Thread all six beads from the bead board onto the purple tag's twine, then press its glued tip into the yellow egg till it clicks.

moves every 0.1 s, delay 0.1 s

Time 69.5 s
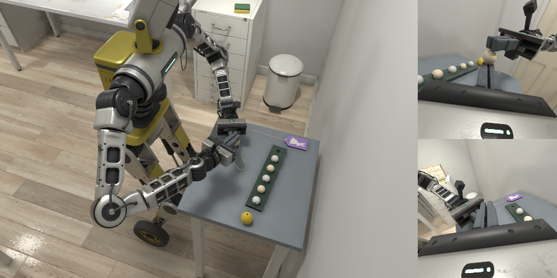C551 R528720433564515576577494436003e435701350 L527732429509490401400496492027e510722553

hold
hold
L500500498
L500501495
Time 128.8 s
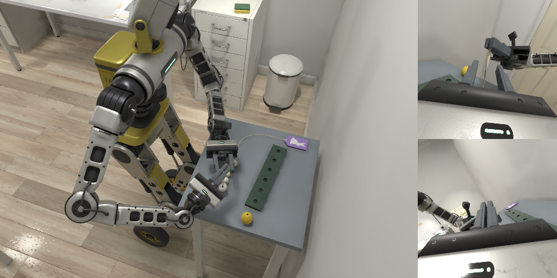C551 R519717398566476571575530441003e415706356 L517728399509491401400496492040e504734526

hold
hold
hold
hold
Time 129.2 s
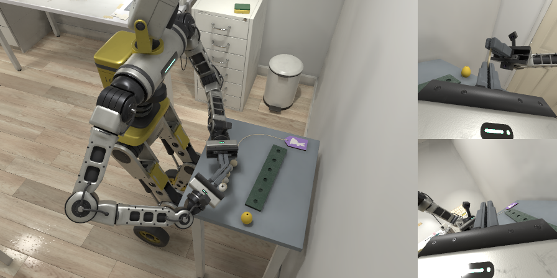C551 R519716398566476571575529441003e415706356 L517728399509490401400496491003e504734526

hold
hold
R500500500500500500517
hold
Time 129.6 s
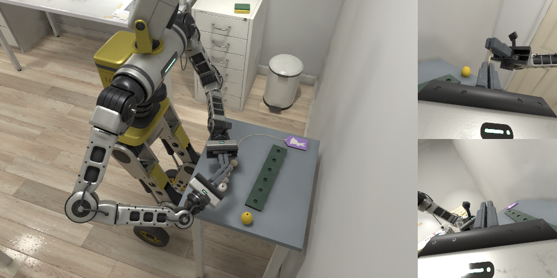C551 R519716398566476571575530441003e415706356 L517728399509491401400495491003e504734526

hold
hold
R500500500500500500534
R499500499
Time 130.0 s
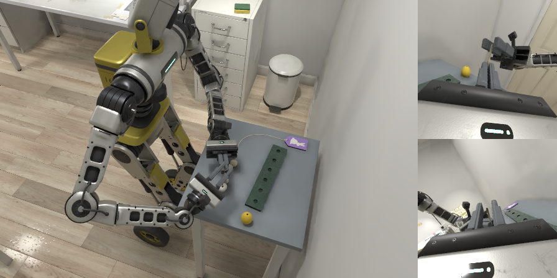C551 R519717398566476571575530441035e415706356 L517728399509491401400496492003e504734526

R498500497
R496500495
R494499493 L500499500500500499500
R493499490 L500498500501500497500
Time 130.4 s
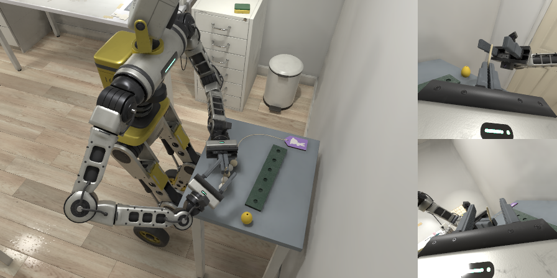C551 R518716396566476571575530441054e414704356 L517728399509491401400496492003e504734526

R493499487499500501500 L500496499501500493500
R493500485496500502500 L500493499502501487500
R494501484493499503500 L501491498503501482500
R495501483492499503500 L503490497504502477500
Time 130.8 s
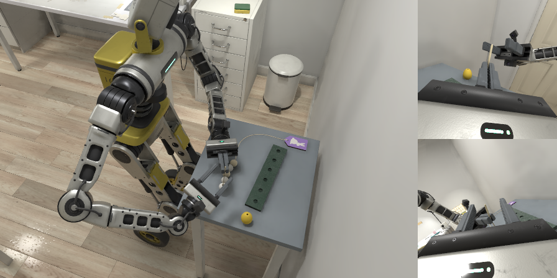C551 R515716389566482573574528440054e412698353 L517726399506492400401515493003e506733525

R497501481491500504500 L504488495505502473500e515494495
R499502480491500504500 L505488492506502469500e514494491
R500501480491499504500 L506488489507502466500e517491488
R502501479491499504500 L507489487507503464500e519489486
